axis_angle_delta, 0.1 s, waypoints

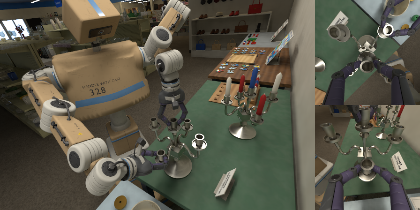R 480 57 180, -31 78 -54, 93 37 0, 25, tips 0 -22 146, 0 19 146. L 425 155 262, 0 -1 -100, -34 -94 1, 23, tips 0 20 145, 0 -20 146. Base. Camera 833 -73 637, -78 33 -53, 45 88 -12

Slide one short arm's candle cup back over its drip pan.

right position: 0.0 0.0 -0.1; rotation: -0.46 0.03 -0.89 0.4; gripper: 2.7; thumb: 0.0 -0.1 0.0; index: 0.0 0.2 0.0
left position: 0.0 0.0 0.0; rotation: -0.05 -0.15 -0.99 0.8; gripper: 1.1; thumb: 0.0 0.0 0.0; index: 0.0 0.1 0.0
